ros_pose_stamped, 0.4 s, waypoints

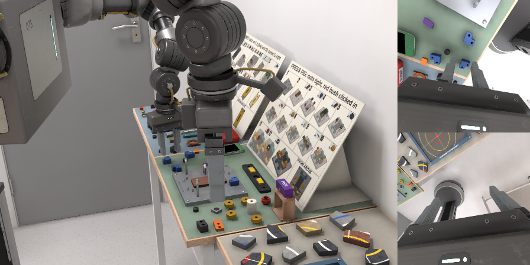R 488 -385 343, 0 0 -100, 0 -100 0, 110. L 346 344 51, 0 0 -100, -89 -45 0, 34. Base. Camera 495 -1078 699, -4 92 -39, 100 2 -5
right_pose: {position: {x: 0.4878, y: -0.3847, z: 0.3430}, orientation: {x: -1.000, y: 0.000, z: 0.000, w: 0.000}}
right_gripper: {position: 0.1100}
left_pose: {position: {x: 0.3457, y: 0.3443, z: 0.0512}, orientation: {x: -0.853, y: 0.522, z: -0.003, w: 0.000}}
left_gripper: {position: 0.0342}
base: {forward: 0.0000, left: 0.0000, turn_left: 0.000}

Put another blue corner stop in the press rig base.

right_pose: {position: {x: 0.4875, y: -0.3847, z: 0.3433}, orientation: {x: -1.000, y: 0.000, z: -0.001, w: 0.000}}
left_pose: {position: {x: 0.3317, y: 0.3559, z: 0.0393}, orientation: {x: -0.824, y: 0.566, z: -0.003, w: 0.000}}
